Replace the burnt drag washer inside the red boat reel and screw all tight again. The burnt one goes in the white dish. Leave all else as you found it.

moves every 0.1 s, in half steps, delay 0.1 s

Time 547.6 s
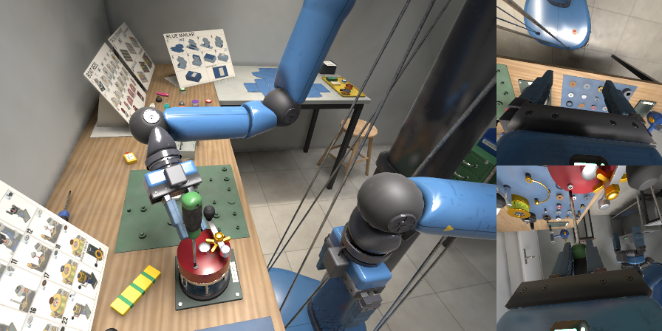C538 R485605327548554431582500557027e528575405 L551618309500600500521500402094e631556312

R500494500500500500500
hold
R500500500
R500502500500502500500
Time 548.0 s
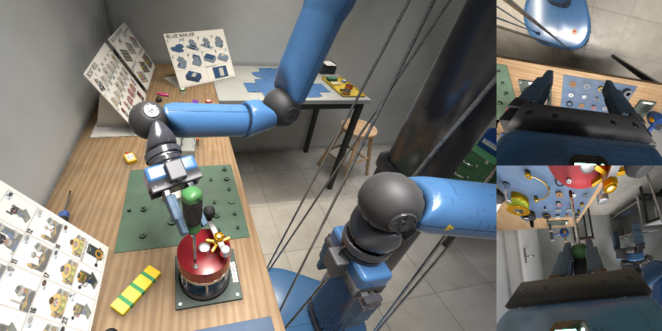C538 R485603327548554431582500557027e528575405 L551618309500600500521500402094e631556312

R500508500500510500500
R500512500500518500500
R501512502500514500500
R501510502
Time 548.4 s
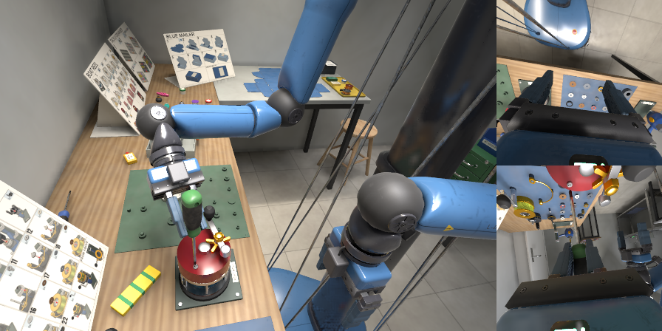C538 R485605327542554427587499550027e531576406 L551618309500600500521500402094e631556312

R500508500
R499510498
R499508498
R500506500
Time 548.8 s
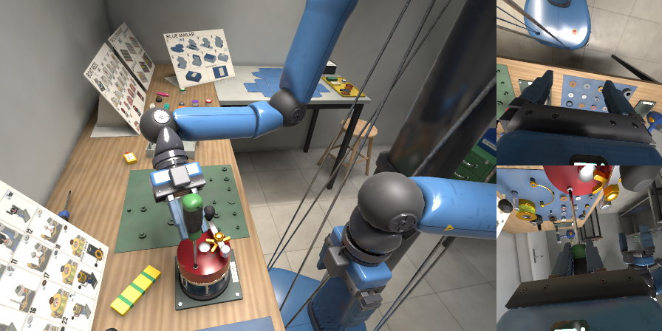C538 R485607327541554427587499549027e532576407 L551618309500600500521500402094e631556312

R500504500
hold
hold
hold
